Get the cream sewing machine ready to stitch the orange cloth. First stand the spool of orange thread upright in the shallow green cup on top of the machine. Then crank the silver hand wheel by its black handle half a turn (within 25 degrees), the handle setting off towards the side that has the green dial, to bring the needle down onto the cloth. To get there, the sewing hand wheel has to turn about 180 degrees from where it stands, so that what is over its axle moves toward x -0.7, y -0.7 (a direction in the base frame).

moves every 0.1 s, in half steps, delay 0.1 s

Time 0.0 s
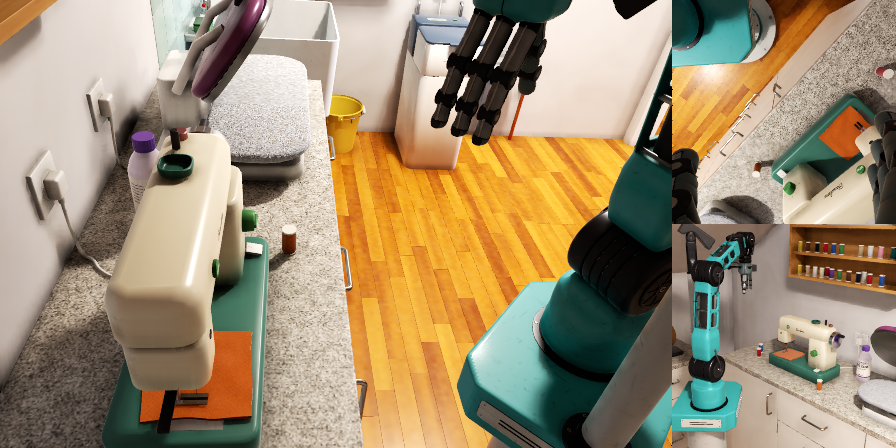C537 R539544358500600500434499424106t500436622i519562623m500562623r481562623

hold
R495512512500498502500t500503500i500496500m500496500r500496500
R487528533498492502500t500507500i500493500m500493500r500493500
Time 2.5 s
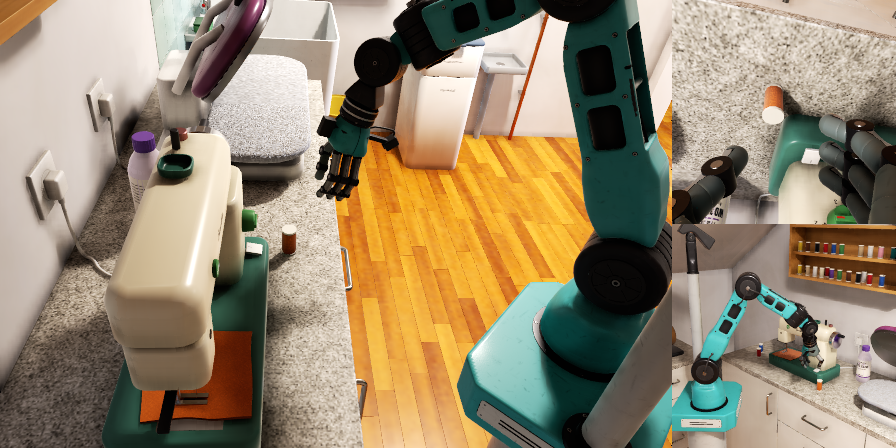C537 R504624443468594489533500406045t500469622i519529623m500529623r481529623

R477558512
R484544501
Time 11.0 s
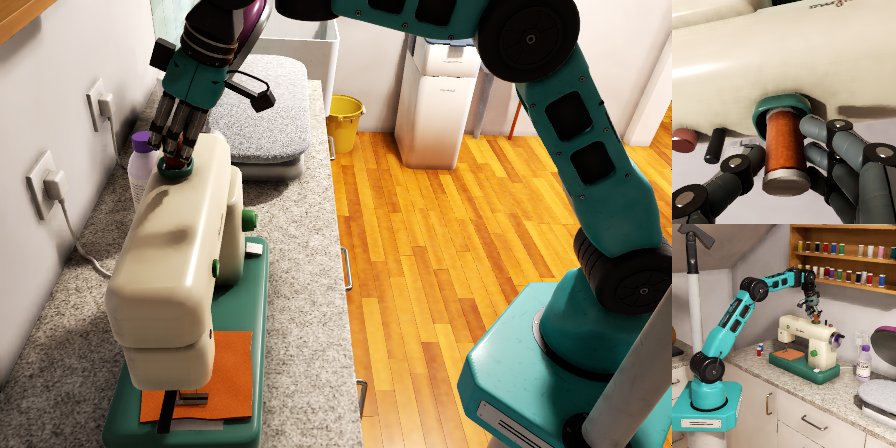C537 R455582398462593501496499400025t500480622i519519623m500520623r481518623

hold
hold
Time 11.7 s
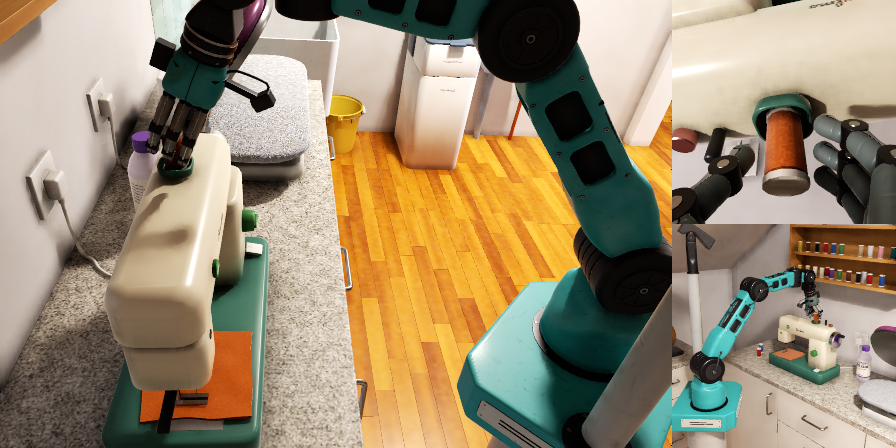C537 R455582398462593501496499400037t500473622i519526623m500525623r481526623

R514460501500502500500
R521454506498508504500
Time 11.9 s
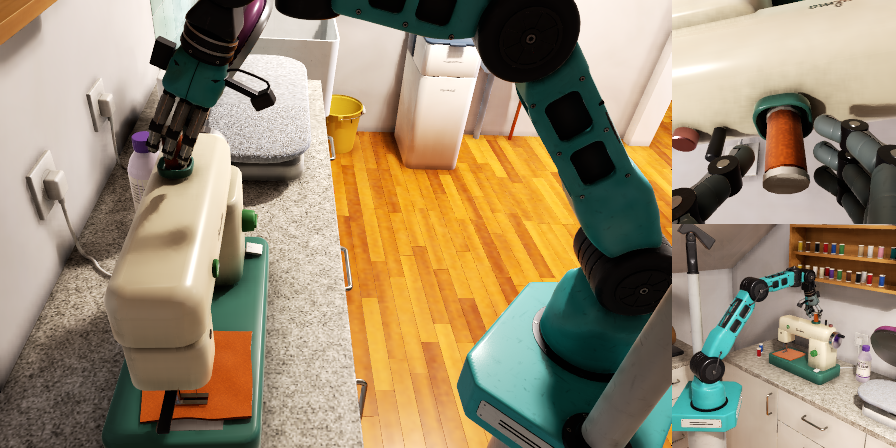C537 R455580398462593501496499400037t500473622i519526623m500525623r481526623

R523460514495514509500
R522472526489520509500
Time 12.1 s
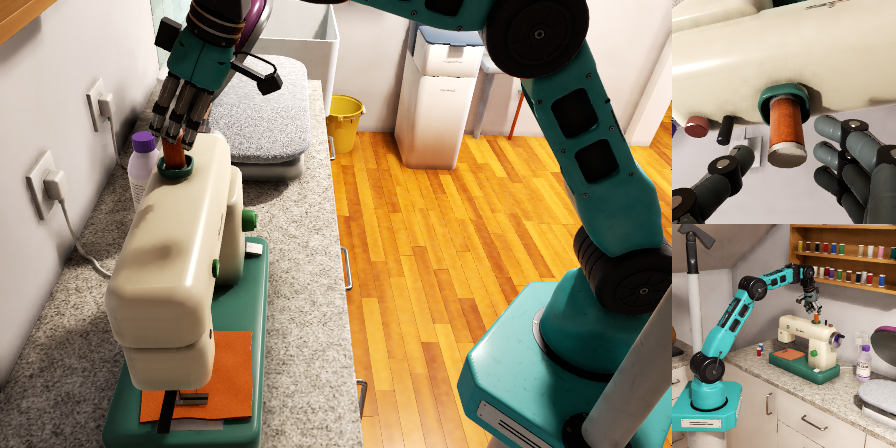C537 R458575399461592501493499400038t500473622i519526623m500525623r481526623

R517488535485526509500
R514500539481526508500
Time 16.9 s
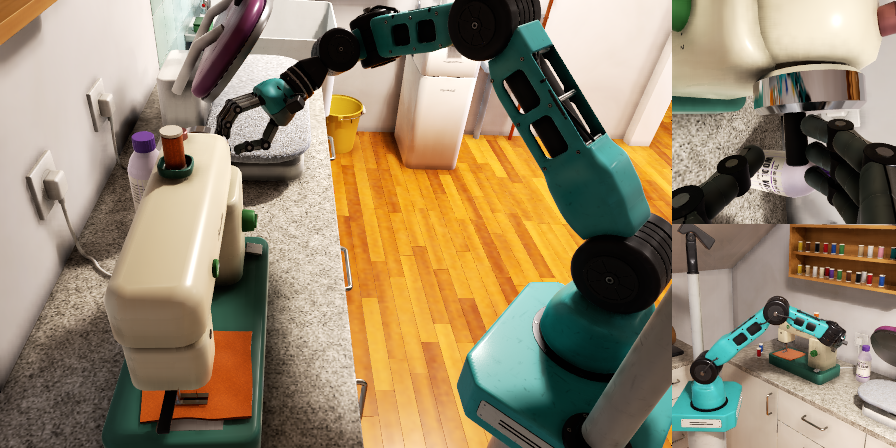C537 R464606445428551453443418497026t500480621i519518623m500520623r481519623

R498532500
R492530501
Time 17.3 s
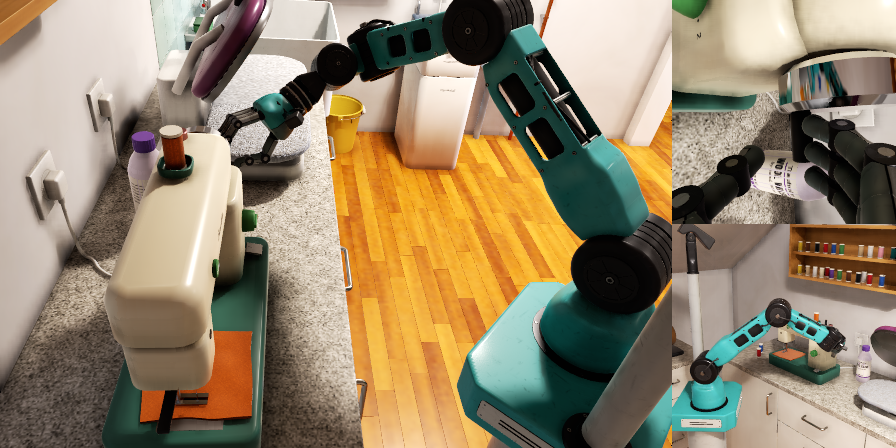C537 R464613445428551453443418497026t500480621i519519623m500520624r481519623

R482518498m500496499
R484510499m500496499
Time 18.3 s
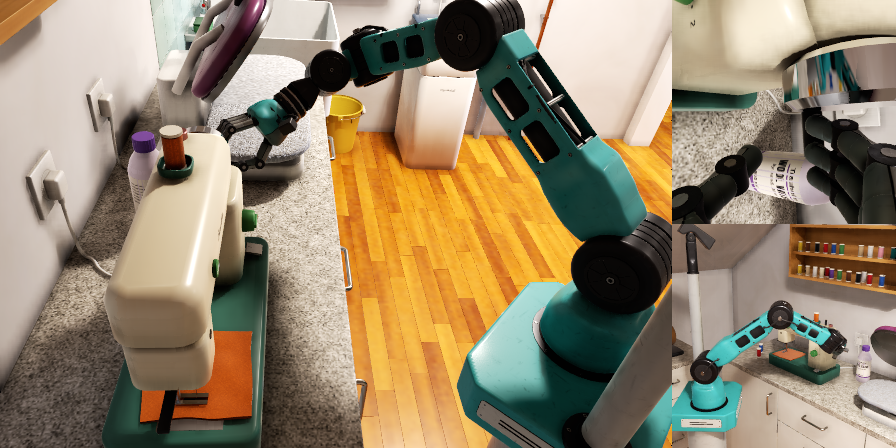C537 R463614445428552453443418497030t500477622i519522623m500521623r481522623

R546456516t500488500i500512500m500512500r500512500
R542454520t500489500i500510500m500510500r500511500
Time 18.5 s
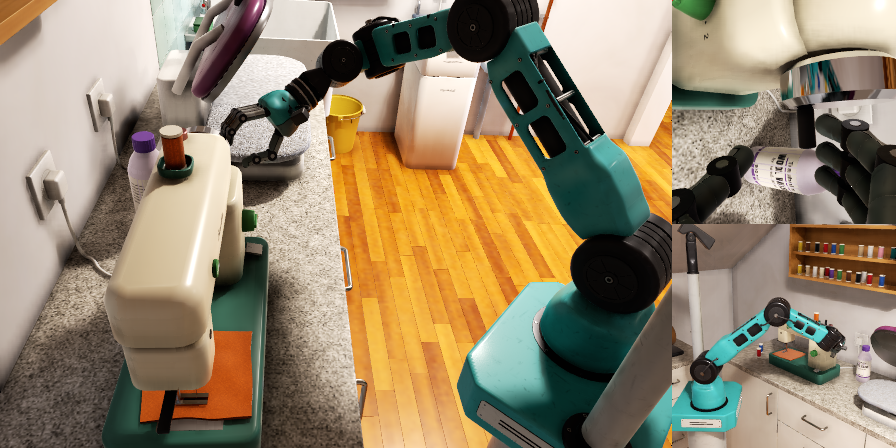C537 R468610447428551453443418497042t500471622i519528623m500528623r481528623

R532456523r500507500
R524462522
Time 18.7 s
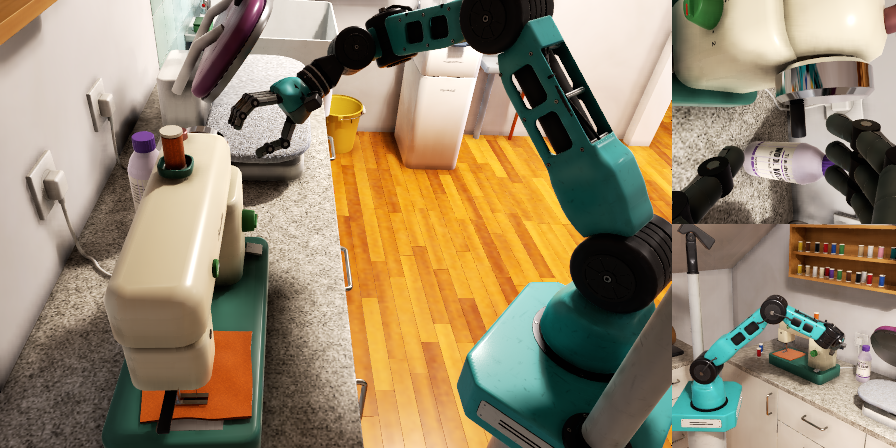C537 R472605449428552453443418497054t500465622i519534623m500534623r481534623

R518470516
R511484509
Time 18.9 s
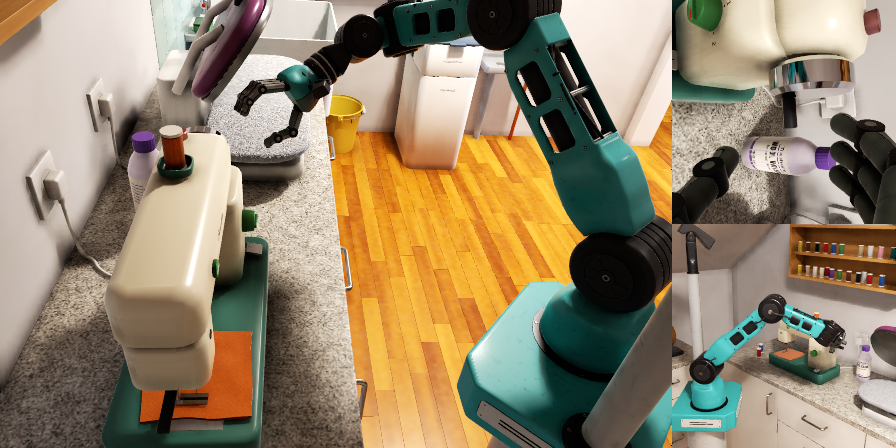C537 R474601451428552453443418497058t500463622i519536623m500536623r481536623

hold
hold
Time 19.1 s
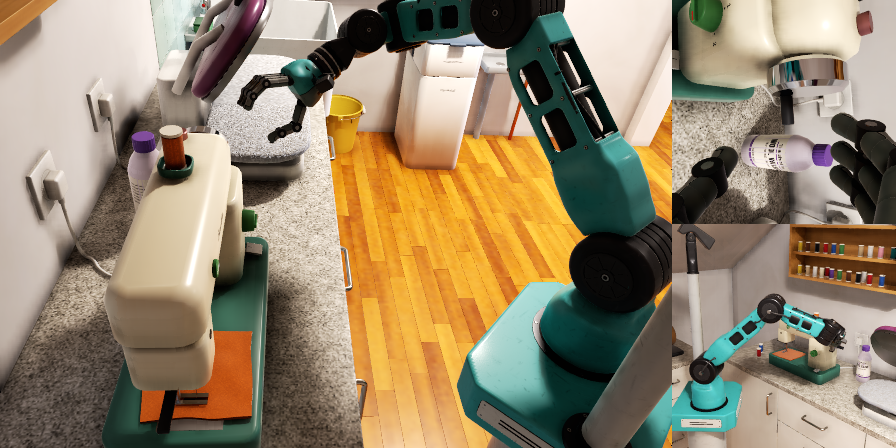C537 R475599452429552453443418496059t500462622i519536623m500536623r481536623

hold
hold
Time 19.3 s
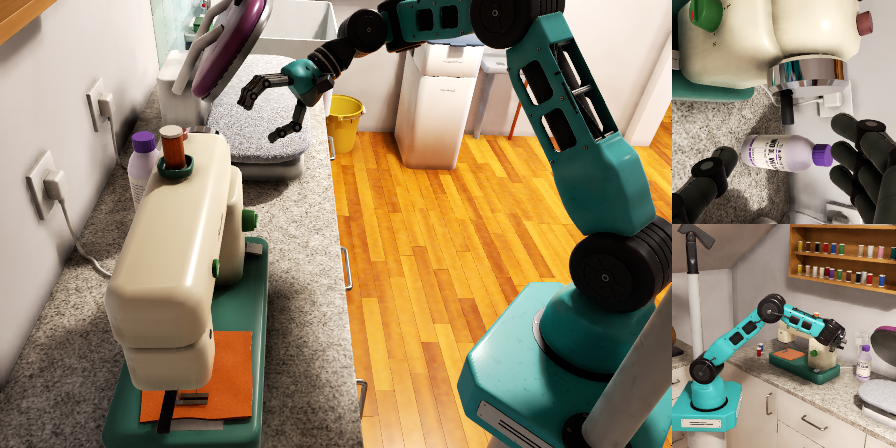C537 R475599452429552453443418497059t500462622i519536623m500536623r481536623

hold
hold
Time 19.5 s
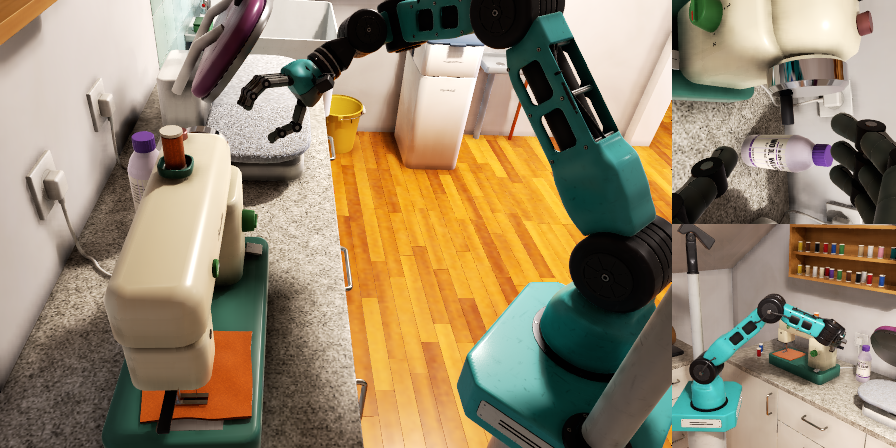C537 R475599452429552453443418497060t500462622i519536623m500536623r481536623

hold
hold
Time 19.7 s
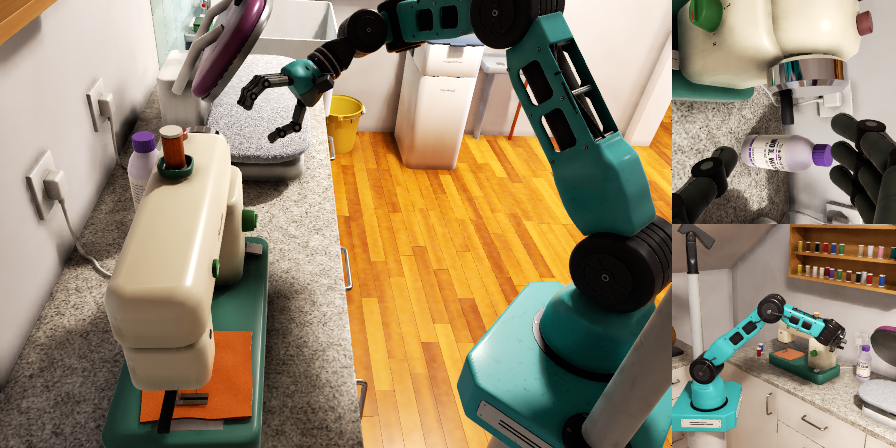C537 R475599452429552453443418497060t500462622i519536623m500536623r481536623

hold
hold
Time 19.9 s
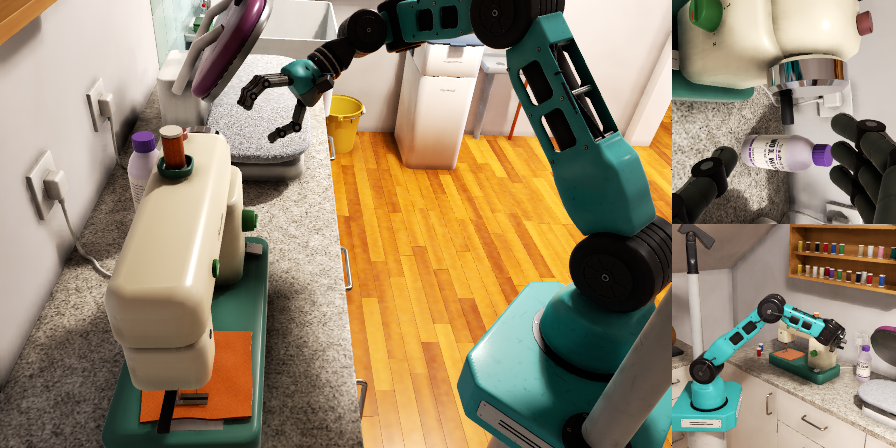C537 R475599452429552453443418497060t500462622i519536623m500536623r481536623

done
